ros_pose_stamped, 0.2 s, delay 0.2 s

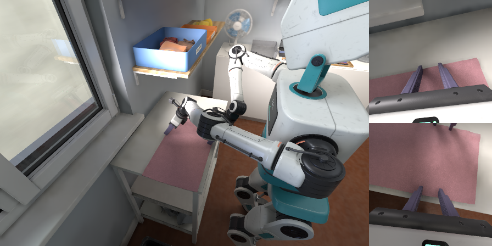R 370 -131 800, 42 3 -91, 8 -100 0, 50. L 625 -125 800, 52 -3 -85, -6 -100 0, 50. Base. Camera 254 578 1545, 27 -70 -66, -94 -34 -2
right_pose: {position: {x: 0.3698, y: -0.1311, z: 0.7998}, orientation: {x: -0.975, y: -0.038, z: -0.218, w: 0.009}}
right_gripper: {position: 0.0495}
left_pose: {position: {x: 0.6246, y: -0.1246, z: 0.8002}, orientation: {x: 0.962, y: -0.026, z: 0.272, w: 0.009}}
left_gripper: {position: 0.0498}
base: {forward: 0.0000, left: 0.0000, turn_left: 0.000}

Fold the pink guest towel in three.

right_pose: {position: {x: 0.3699, y: -0.1312, z: 0.7979}, orientation: {x: -0.975, y: -0.038, z: -0.217, w: 0.009}}
left_pose: {position: {x: 0.6243, y: -0.1259, z: 0.7976}, orientation: {x: 0.962, y: -0.027, z: 0.271, w: 0.009}}
base: {forward: 0.0000, left: 0.0000, turn_left: 0.001}
